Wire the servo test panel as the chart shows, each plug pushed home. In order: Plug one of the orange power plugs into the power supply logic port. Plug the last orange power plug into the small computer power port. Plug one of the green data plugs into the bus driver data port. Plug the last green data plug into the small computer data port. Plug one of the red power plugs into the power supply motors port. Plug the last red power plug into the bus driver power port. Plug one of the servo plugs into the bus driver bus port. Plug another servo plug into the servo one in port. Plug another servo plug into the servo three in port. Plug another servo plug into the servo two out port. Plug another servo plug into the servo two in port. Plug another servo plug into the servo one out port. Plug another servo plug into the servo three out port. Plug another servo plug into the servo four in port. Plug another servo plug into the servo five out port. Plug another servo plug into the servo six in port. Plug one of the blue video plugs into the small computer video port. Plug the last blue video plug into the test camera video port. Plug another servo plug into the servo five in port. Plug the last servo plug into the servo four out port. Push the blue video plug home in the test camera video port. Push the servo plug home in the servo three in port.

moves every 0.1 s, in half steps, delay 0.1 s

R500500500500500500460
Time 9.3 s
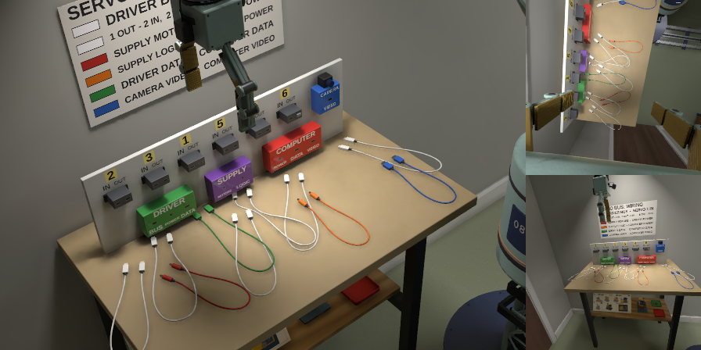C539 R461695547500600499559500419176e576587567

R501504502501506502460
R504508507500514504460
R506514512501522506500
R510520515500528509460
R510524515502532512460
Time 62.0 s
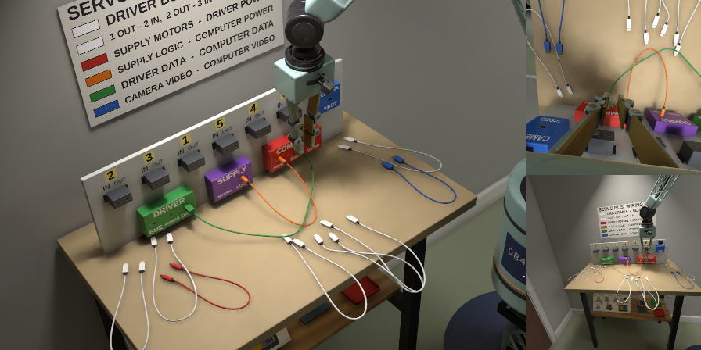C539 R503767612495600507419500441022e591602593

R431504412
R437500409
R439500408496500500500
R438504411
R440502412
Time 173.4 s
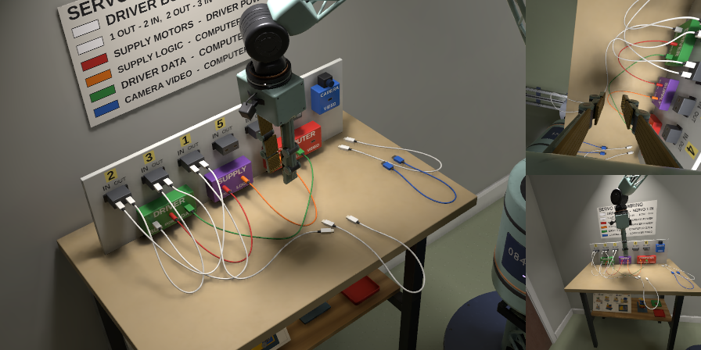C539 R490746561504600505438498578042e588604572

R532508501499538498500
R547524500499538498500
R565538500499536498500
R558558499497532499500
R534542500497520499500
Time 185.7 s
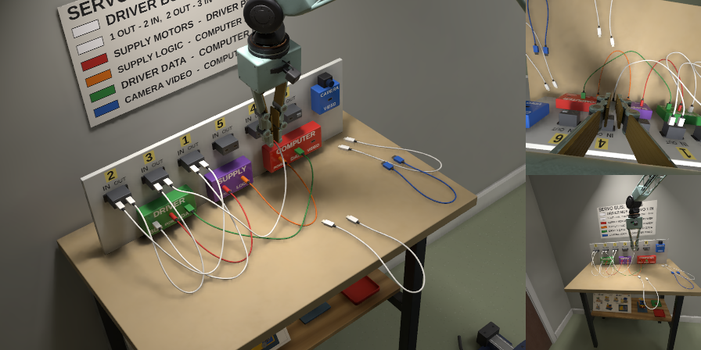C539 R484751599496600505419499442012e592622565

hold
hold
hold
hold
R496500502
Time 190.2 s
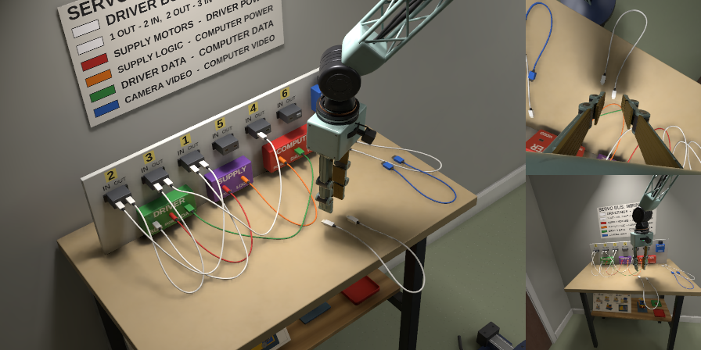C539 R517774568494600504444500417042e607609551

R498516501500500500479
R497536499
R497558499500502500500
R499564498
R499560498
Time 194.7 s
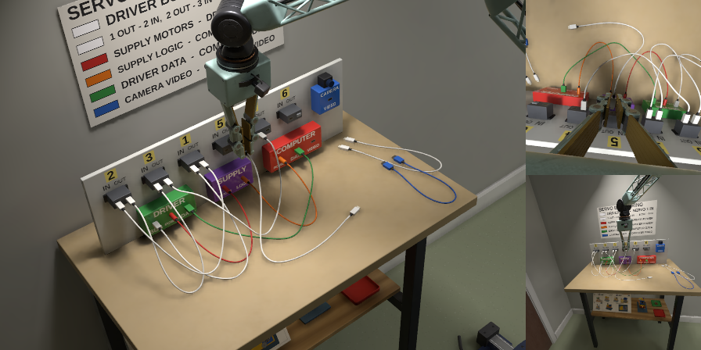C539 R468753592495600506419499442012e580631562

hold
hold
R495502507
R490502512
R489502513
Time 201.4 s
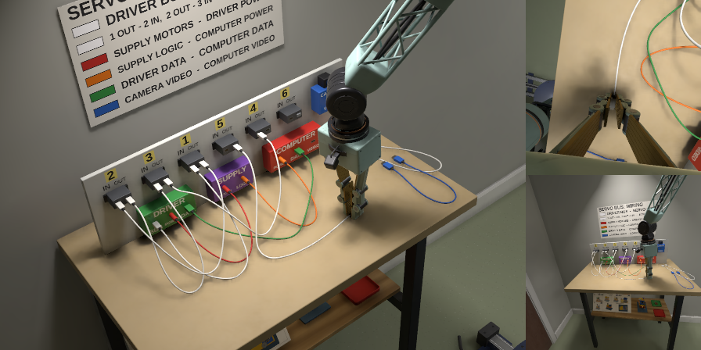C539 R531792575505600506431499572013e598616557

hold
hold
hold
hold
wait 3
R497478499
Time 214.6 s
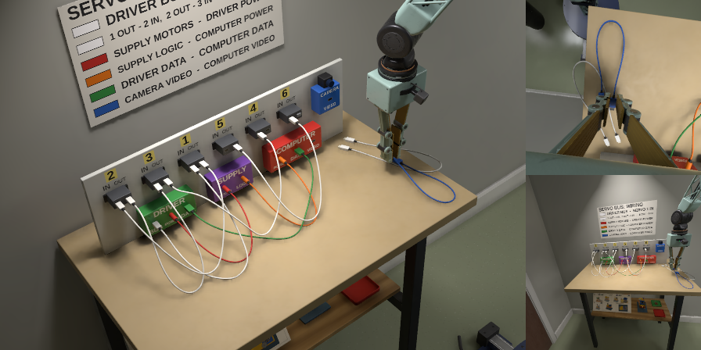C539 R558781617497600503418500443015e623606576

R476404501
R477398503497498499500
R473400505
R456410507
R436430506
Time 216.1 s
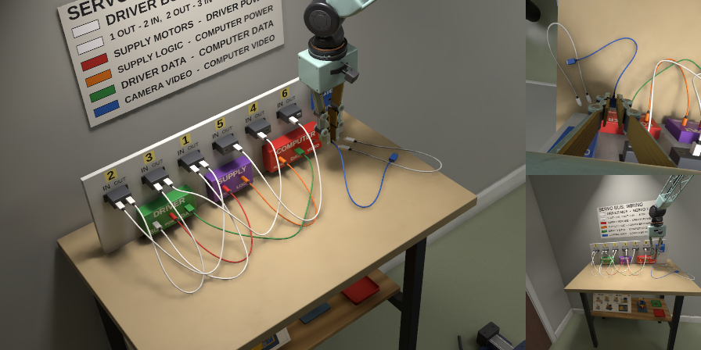C539 R519771622499600502419500442015e606615578

R482540523
R486528521
R491514514
hold
R500500500
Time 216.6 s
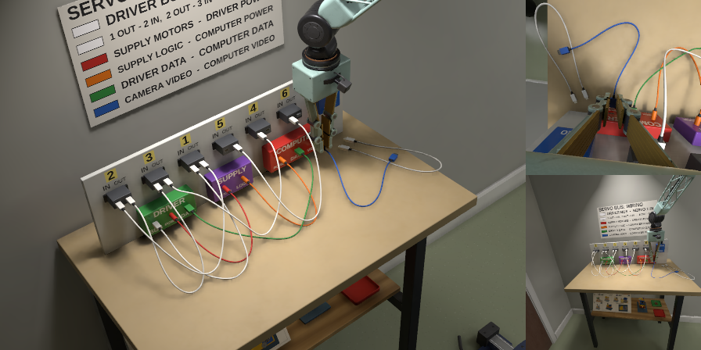C539 R516779626498600502419500441015e599621583

hold
hold
R497500504
R495500507
R494502510
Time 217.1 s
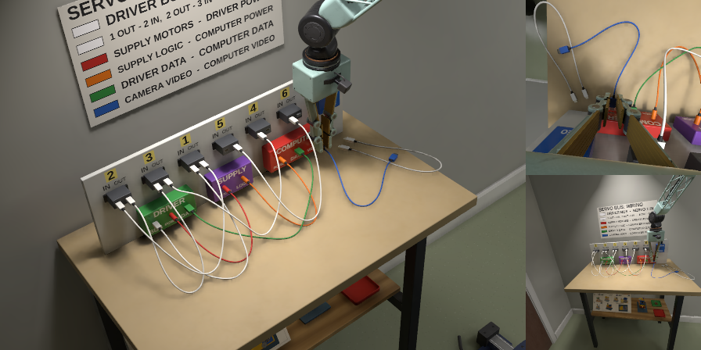C539 R515779627498600502419499441015e599621582

R493500513
R491500514
R490500514
R490500514
R490500514
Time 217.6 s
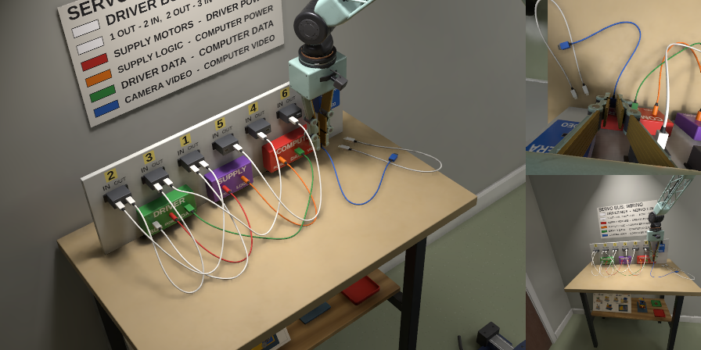C539 R513779629498600502419500441015e598623584

R492500511
hold
hold
hold
hold
R496502505
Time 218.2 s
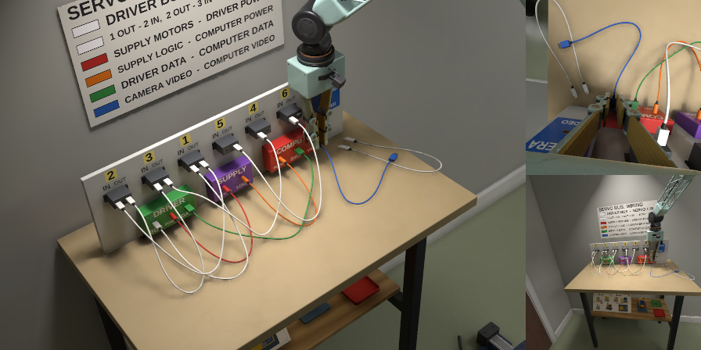C539 R513779630499600501419499441015e597624585

R496502502504500503514
R498502501504500503507
hold
R497500504
hold
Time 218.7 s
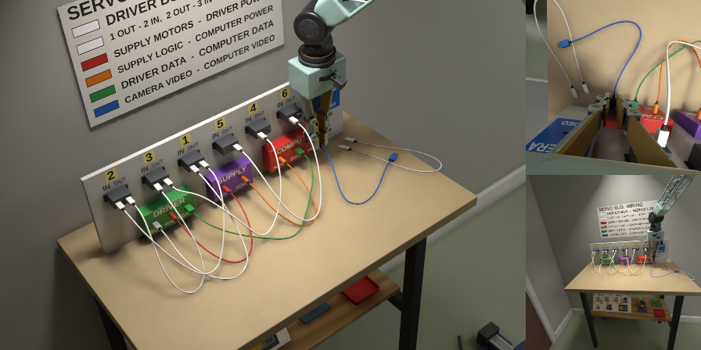C539 R513779630498600502419499442015e598623585

hold
hold
hold
hold
hold
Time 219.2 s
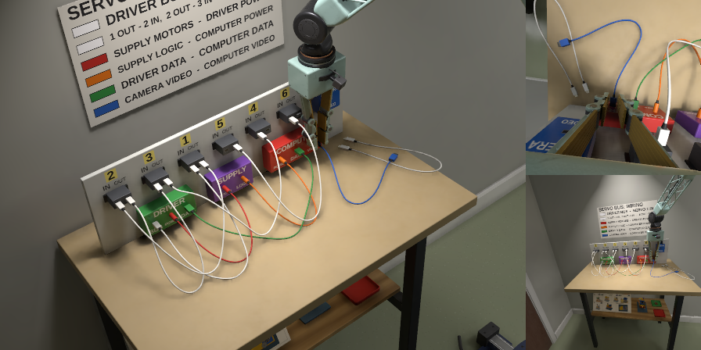C539 R513779630498600502419499442022e598623585

R505478493
R510452488
R511422487
R509408491499500498520
R507396492
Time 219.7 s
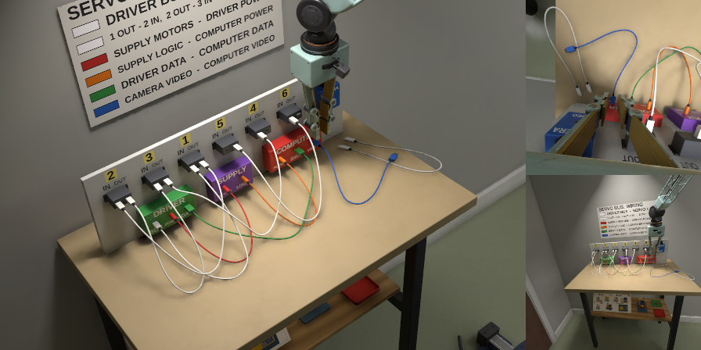C539 R514767628497600503419499441022e603618581

R508400489499504498500
R524424481499516498500
R545450474499530498500
R560476485499536498500
R564492501499538498500
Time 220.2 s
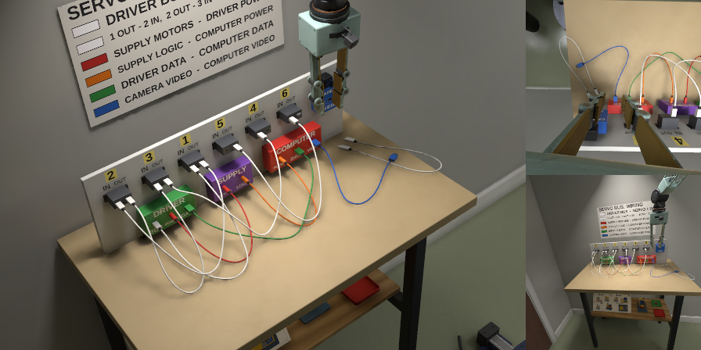C539 R522746623497600504411499455042e616609574

R565500509499538498500
R567500508501538497500
R566504506501538497500
R562508506501538497500
R556514507501536497500
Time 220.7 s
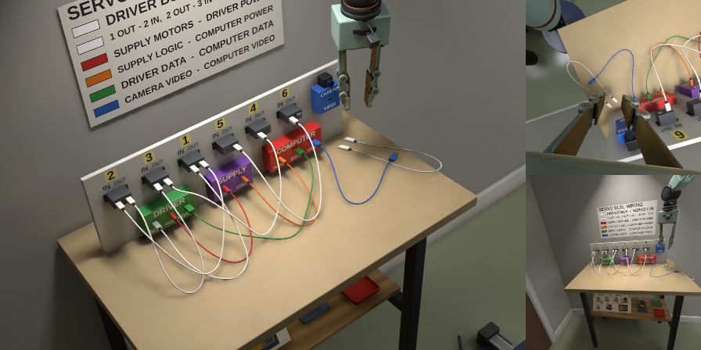C539 R540746625498600505401498489042e628602571

R552518504501536497500
R552528504501536497500
R553542502501538497500
R546560501501538497500
R538572498503536496500
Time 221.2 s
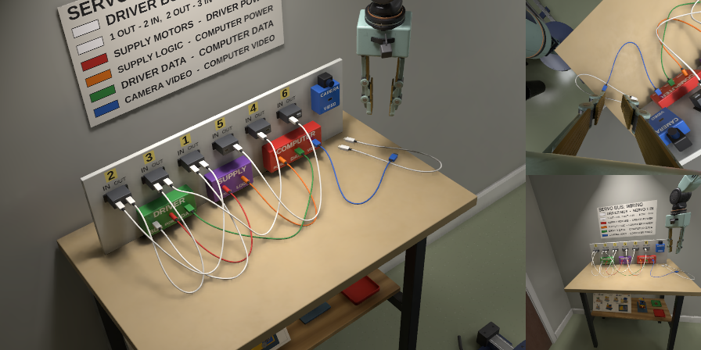C539 R554754625500600506403499525042e634600571

R528578501503534496500
R522576502502532499500
R516560501502526499500
R512538498502516499500
R505516497502508499500
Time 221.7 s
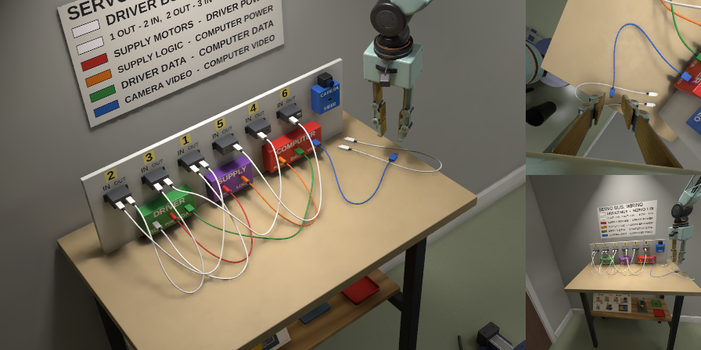C539 R561773625503600506414500551042e627604576

R504504500500502500500
R500500500
hold
R499504498500500500486
R500516496498500501500
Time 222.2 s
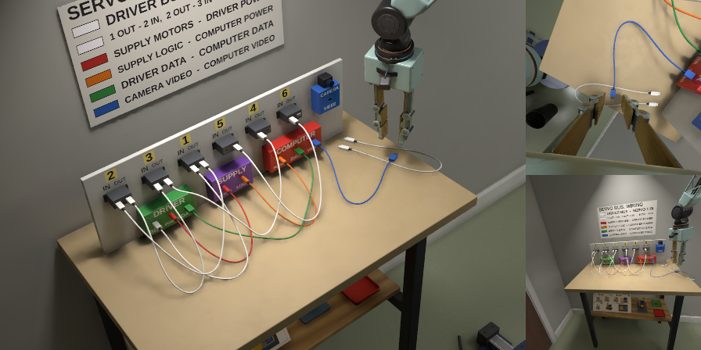C539 R561775625504600506415500553042e626605577

R499532494496498502500
R497552495495498503500
R497562495496498505500
R498556496497498504500
R498542496
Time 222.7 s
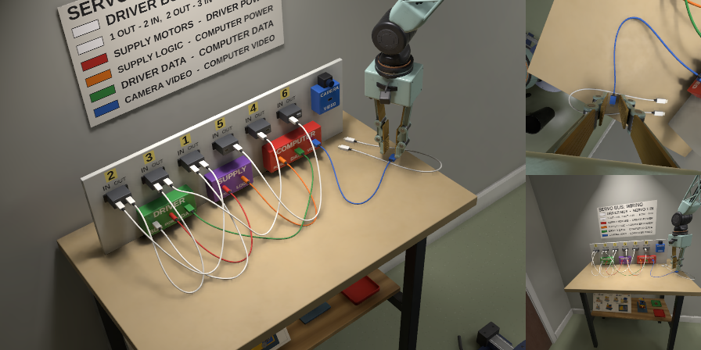C539 R561787624502600503415500552028e621609582

R497524499
R500512500
R500502500
hold
hold
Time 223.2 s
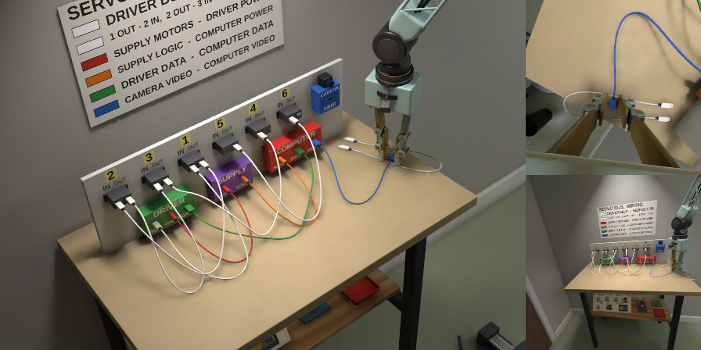C539 R560791624501600503414500552028e617611584

R500502500500500500490
R500502500500500500490
R500502500500500500490
hold
R500502500500500500490
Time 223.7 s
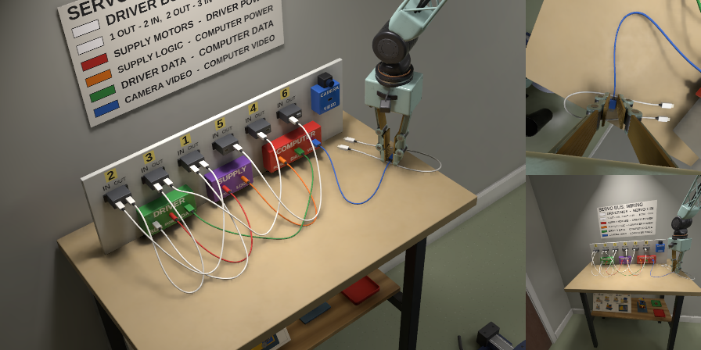C539 R560791624501600503414500552019e617611584

R500502500500500500491
R500502500500500500492
R500502500500500500492
R500502500500500500492
hold
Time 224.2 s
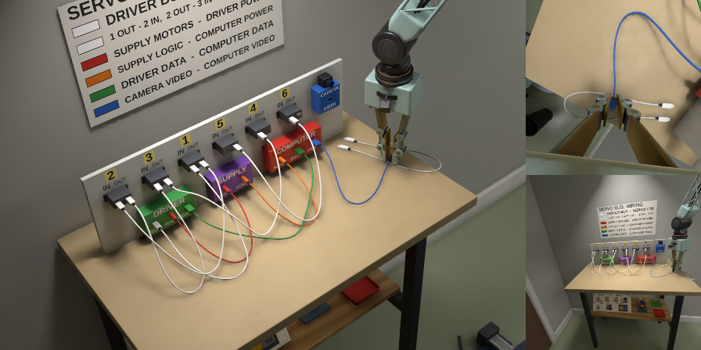C539 R560791624501600503414500552015e617611584

hold
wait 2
R497478499
R496456497500498500500
R497446495500488500500
R496454497500476500500
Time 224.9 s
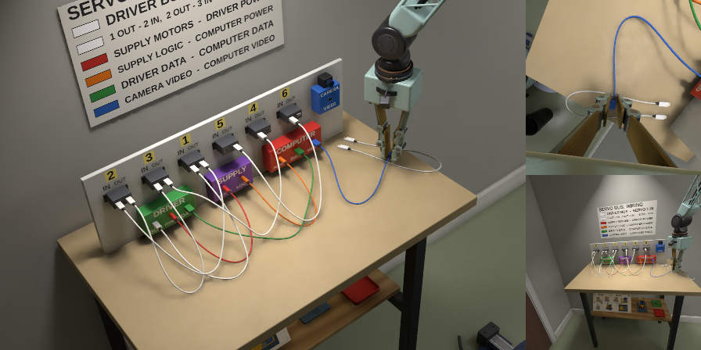C539 R560787623501600503414499551015e620609582

R494452501499470498500
R492446502499466498500
R490442503499464498500
R488440504500466500500
R488442502500466500500
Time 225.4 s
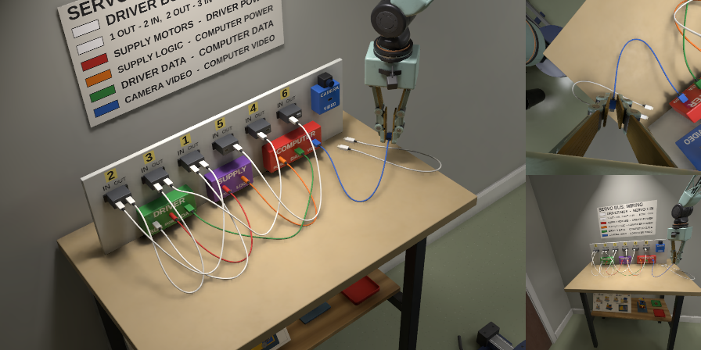C539 R558772624500600504403499525015e628604576

R488440499499464498500
R489442501499464498500
R488444504499466498500
R488454504498466501500
R486464503500464500500
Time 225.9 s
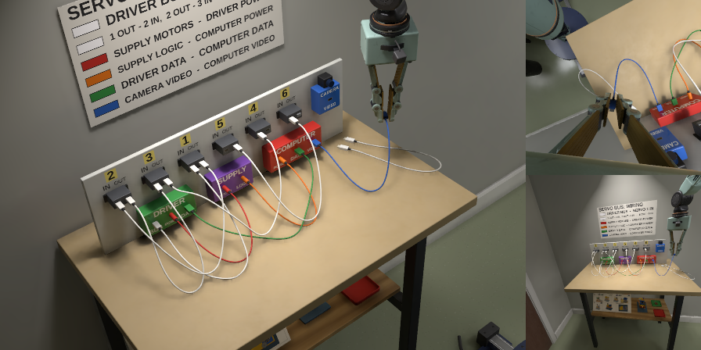C539 R555757624499600504400500495015e635600571

R472464503500464500500
R455464505500466500500
R436476511499466498500
R424492515500466500500
R430504514500468500500
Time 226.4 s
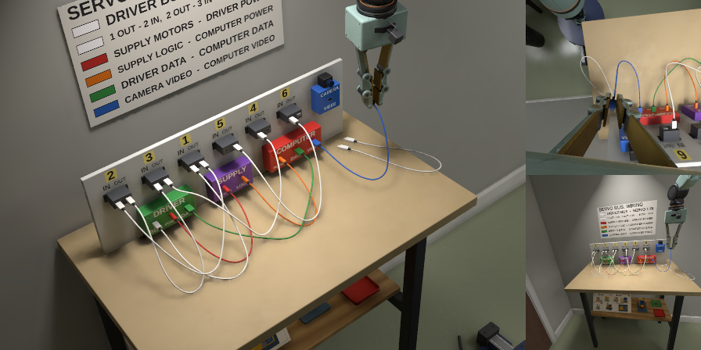C539 R545746626498600503409500459015e632601571

R446508513499472503500
R456518519500484504500
R462526527
R469528527
R480524522501500502500
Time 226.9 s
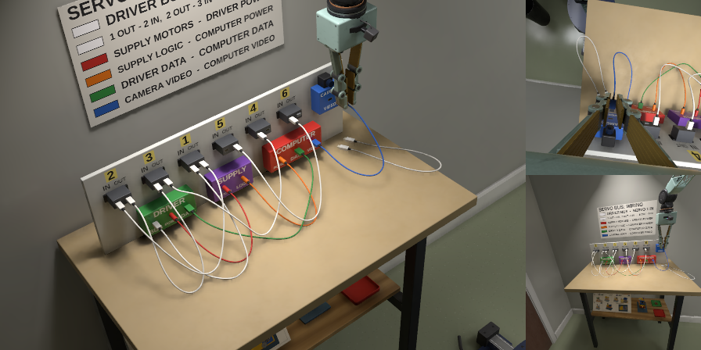C539 R530749631499600502419500442015e620608577

R490516512
hold
hold
hold
hold
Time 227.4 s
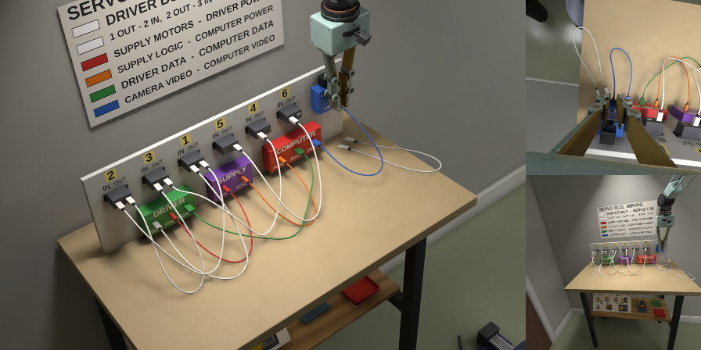C539 R528753634498600502419499441015e617610580

hold
hold
hold
hold
R502500504
R502500508
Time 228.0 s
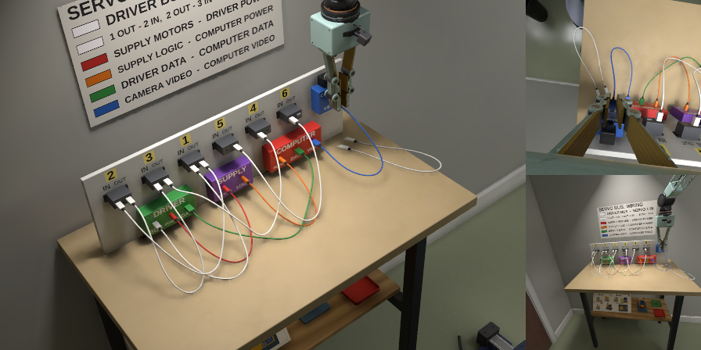C539 R528753634498600502419500442015e617610580

R499500512
R495502512
R490502512
R489500513
R488500515
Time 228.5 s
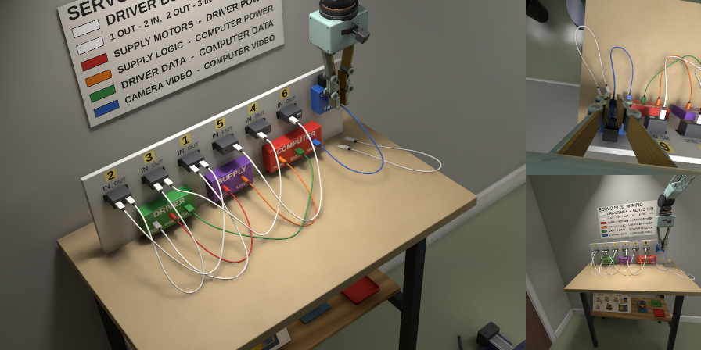C539 R527753636499600501419500442015e616611582

R485500519
R485500519
hold
hold
hold
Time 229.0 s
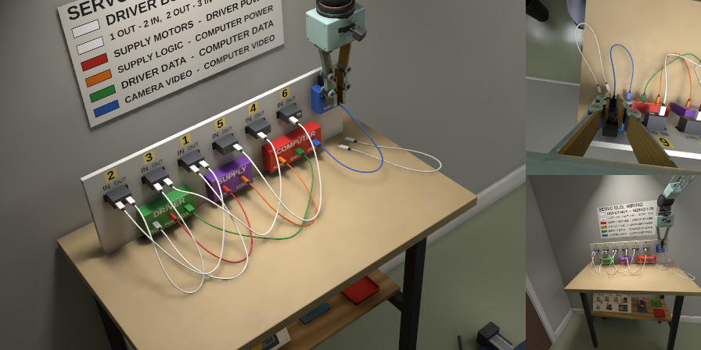C539 R526752638498600502419500441015e615612583

hold
hold
hold
R498502505
R497502504500500500514
R497502504500500500507
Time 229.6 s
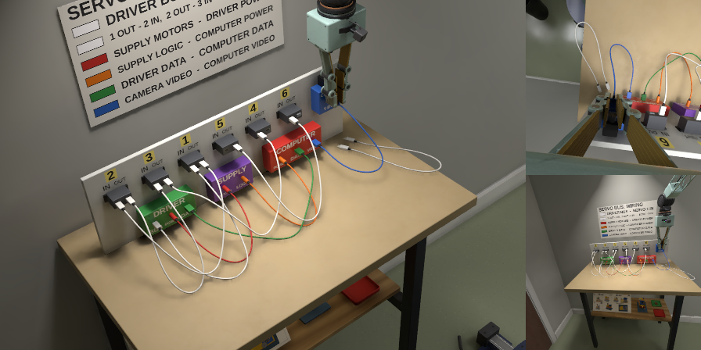C539 R526752638498600502419499441015e615612582

hold
hold
hold
hold
hold
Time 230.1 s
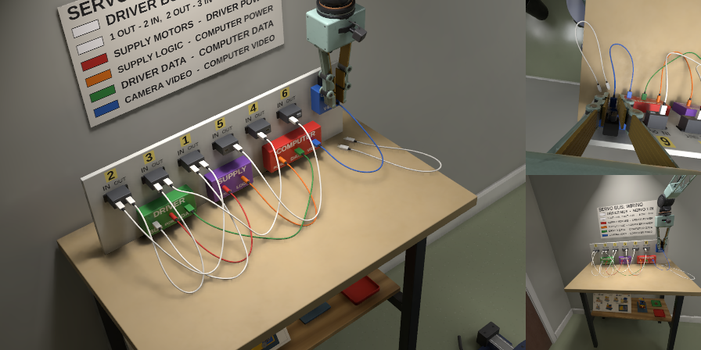C539 R525753639498600502419499441022e615612583

hold
R508480489
R518464479
R548462466
R574476459
R595484462
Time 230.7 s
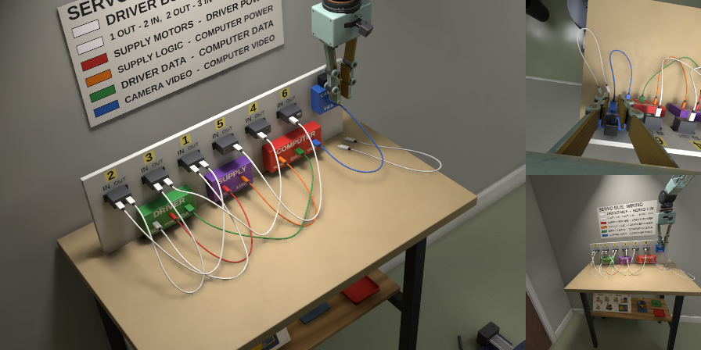C539 R530747635498600502419499441022e621607578

R602490471499500498478
R608498478496500497500
R609504479495500496500
R609504479
R606504479497502495500
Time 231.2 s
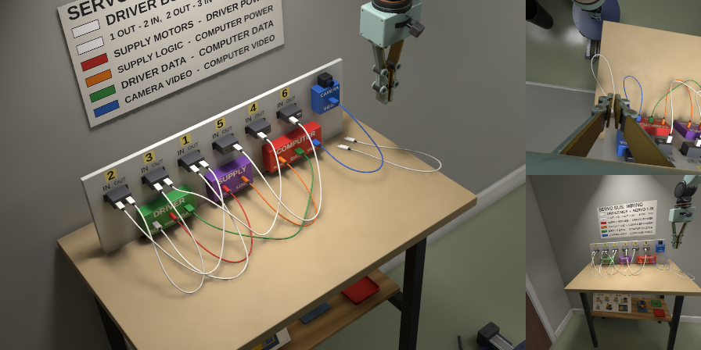C539 R558745626496600502419498441000e642597569

R601518481497502495500
R589542485496500493500
R556574491
R526596498
R507608501
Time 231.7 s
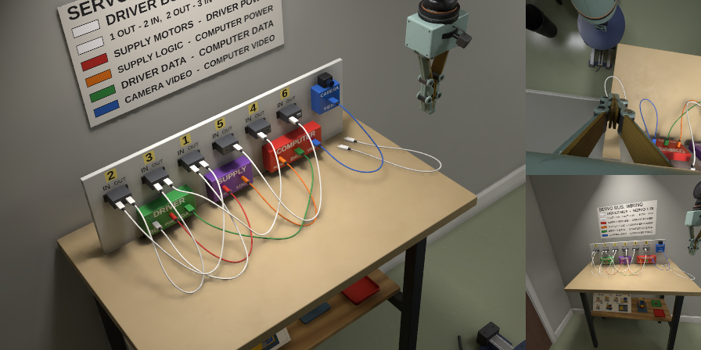C539 R582754621497600500419498441000e653594565

R503606501
R499604498502500499500
R496600500
R496582500
R498560501
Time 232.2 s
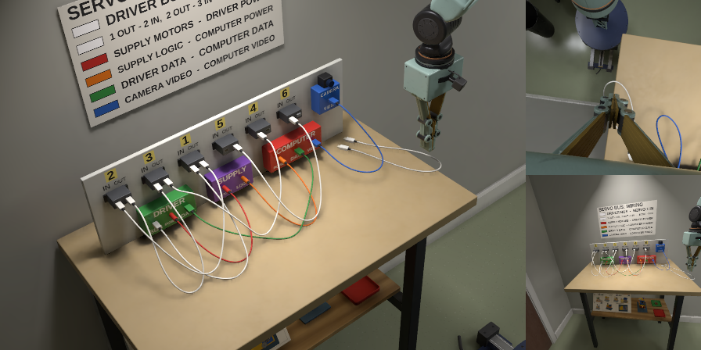C539 R582781621500600499419499441000e635602580

R500532500
R501514497
R507504487
R516502474
R525500453
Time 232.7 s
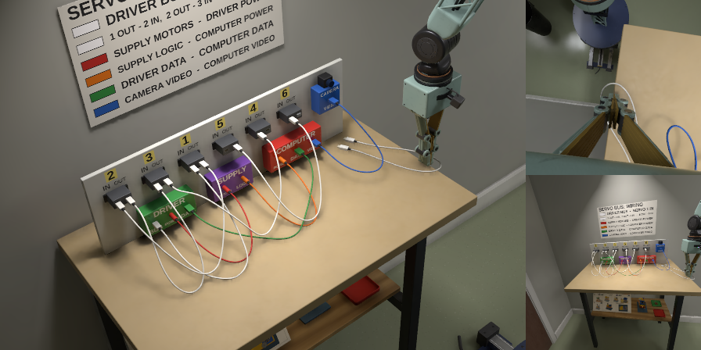C539 R582793621500600500419500441000e629606584

R531500434
R528502424
R519500420
R511500418
R508500415
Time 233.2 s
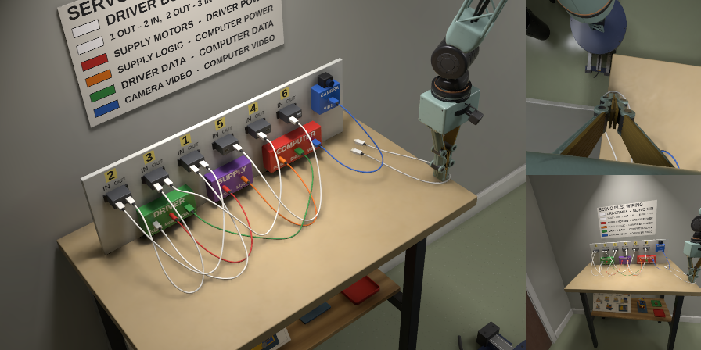C539 R589793603499600501419500441000e632602574

R508500415
R508502417495500496500
R506502416495500494500
R501502416494500492500
R502500418494500492500
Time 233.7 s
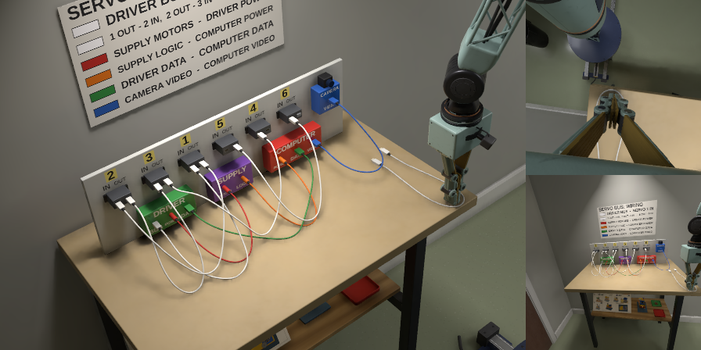C539 R591793583501600502419502442000e632599561

R500500421492500493500
R500504430492500493500
R496510441
R496512450496500505500
R499506469
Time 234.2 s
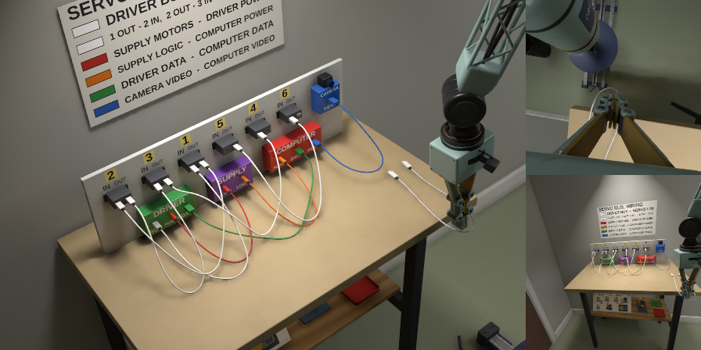C539 R591794561507600501419506441000e627600550

R499502489496500505500
hold
hold
hold
R497478504500500496500
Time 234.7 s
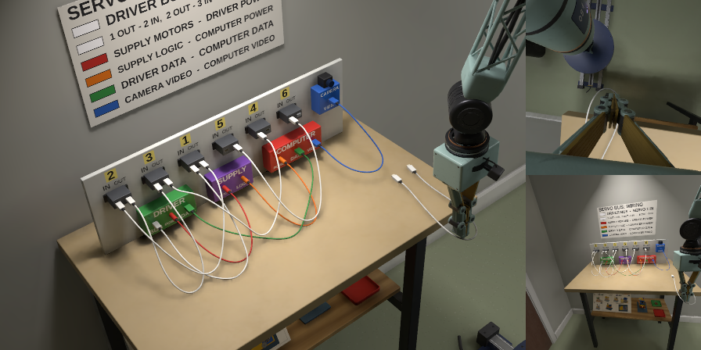C539 R591795557504600500419503441000e628600549

R493454508499500494540
R495434512499500498540
R495424516501502506540
R496410518502502508540
R491400521503502505535
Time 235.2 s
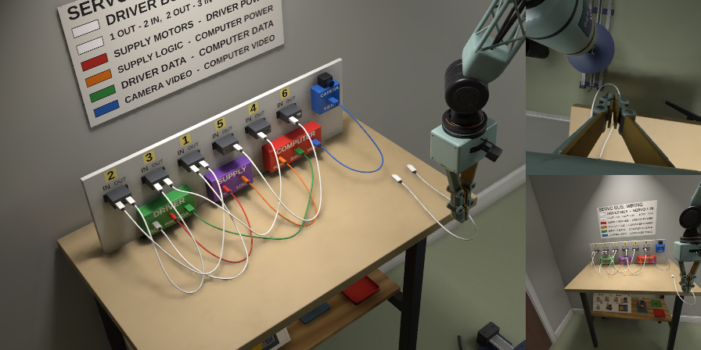C539 R590784558505600499419504441001e643594547

R483398524504502503500
R477400530504504503500
R470410543504504503500
R464420557504502503500
R459440573504502503500
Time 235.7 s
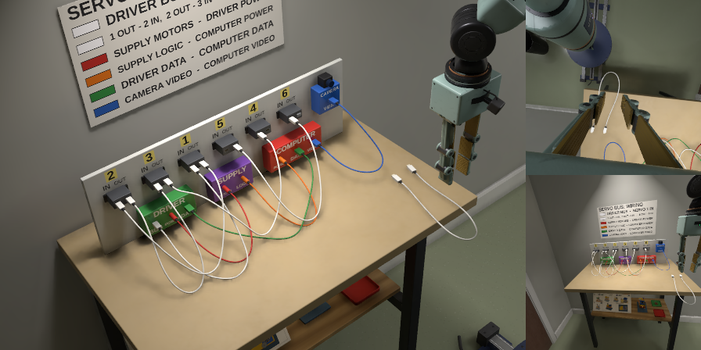C539 R585755566498600501417499444042e668589544

R453464583505504502500
R445488589
R443504590507504501500
R448524590
R455542582
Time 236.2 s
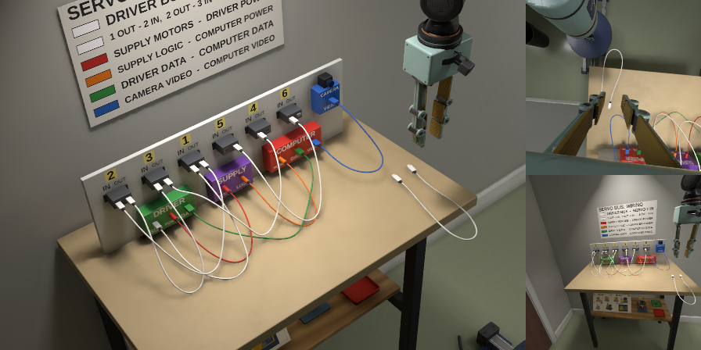C539 R572746588497600502416498446042e661590550

R462564570506502503500
R472574551
R483564527
R490544512
R497522504
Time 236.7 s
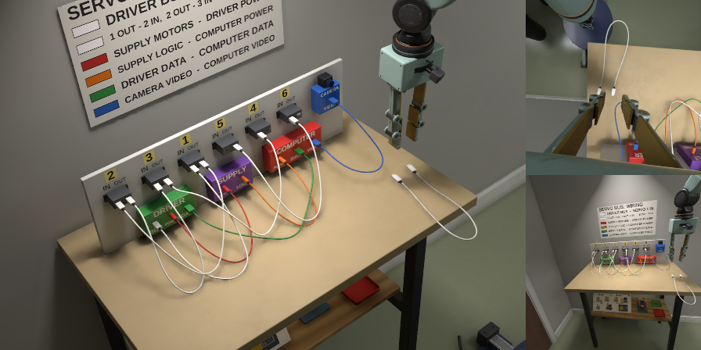C539 R563762604497600503415499447042e642596562

hold
hold
R500500500503502501500
hold
hold
